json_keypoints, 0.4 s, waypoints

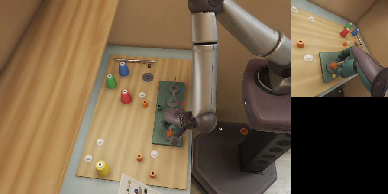R 416 155 885, 1 0 -100, 77 -64 0, 23, tips 15 28 124, 24 67 125, 6 66 125, -10 42 56, -22 42 51. Base. Camera 419 578 1758, 11 -54 -83, -99 -13 -5
{"arm": {"points": [414.8, 155.0, 1005.4, 399.0, 169.0, 885.4, 432.0, 141.3, 885.5], "thumb": [14.6, 28.4, 124.1], "index": [23.5, 66.5, 125.2], "middle": [5.6, 66.3, 125.2], "ring": [-10.0, 42.1, 56.0], "little": [-22.0, 42.0, 50.9]}, "base": [0.0, 0.0, 0.000]}

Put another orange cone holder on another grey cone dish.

{"arm": {"points": [434.0, 173.5, 1055.2, 412.3, 187.4, 935.1, 456.8, 159.8, 935.3], "thumb": [14.7, 23.1, 124.2], "index": [23.6, 70.8, 125.3], "middle": [6.6, 69.9, 125.3], "ring": [-9.9, 40.7, 62.1], "little": [-21.8, 40.1, 56.5]}, "base": [0.1, -0.1, 0.000]}
